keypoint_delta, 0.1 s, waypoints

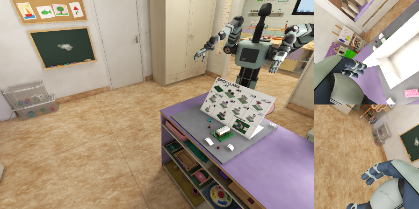R 378 419 1366, 0 100 1, -97 0 24, 47, tips 13 9 104, 20 69 105, 5 69 105, -8 34 55. L 780 374 977, 0 100 0, 69 0 72, 81, tips 13 10 103, 18 -89 104, 3 -87 105, -11 -89 102. Base. Camera 752, -2 55 84, 100 3 0

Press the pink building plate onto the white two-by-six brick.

R500500500505500499496500501t500500500i500499500m501500500r500500500 L500500501488500487511499511i496500500m501547473r501550481 B500500500
